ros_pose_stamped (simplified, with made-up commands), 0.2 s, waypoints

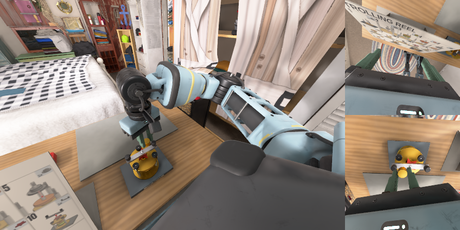R 433 -160 177, 0 -1 -100, -17 99 -1, 25. L 437 283 338, 0 0 -100, 0 -100 0, 110. Base. Head -42 39. Camera 178 -57 503, 58 -52 -63, -66 -75 0
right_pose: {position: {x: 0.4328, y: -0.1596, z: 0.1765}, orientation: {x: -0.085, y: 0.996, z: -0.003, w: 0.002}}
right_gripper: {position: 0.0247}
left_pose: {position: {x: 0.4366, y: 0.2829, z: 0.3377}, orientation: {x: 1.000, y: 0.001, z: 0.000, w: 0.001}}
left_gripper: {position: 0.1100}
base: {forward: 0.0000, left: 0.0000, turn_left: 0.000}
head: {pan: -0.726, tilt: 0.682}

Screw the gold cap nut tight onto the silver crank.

right_pose: {position: {x: 0.4370, y: -0.1367, z: 0.1665}, orientation: {x: -0.167, y: 0.986, z: 0.000, w: 0.005}}
right_gripper: {position: 0.0153}
left_pose: {position: {x: 0.4363, y: 0.2826, z: 0.3379}, orientation: {x: 1.000, y: 0.001, z: 0.000, w: 0.001}}
